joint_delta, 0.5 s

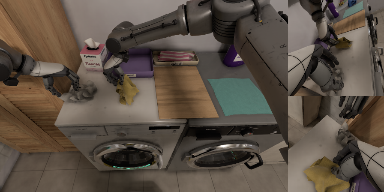R joints 102 22 -98 84 113 -47 -16, 618 118 88, 0 -28 -96, 0 96 -28, 0, tips 18 46 132, 24 60 135, 7 61 134, -11 57 132. L joints 107 94 -122 132 93 -25 -1, 522 315 138, 0 0 -100, -62 79 0, 49, tips 13 -19 134, 25 -83 136, 7 -83 135, -11 -84 131. Torso joints 706. Base. Head 0 49. Camera 134 3 551, 66 0 -75, 0 -100 0

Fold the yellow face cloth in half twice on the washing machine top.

R495421496417493456506501t501512495i498490497m500498499r500500500 L500500500500500500500501t500500500i500500500m500501500r500500500 B500500500
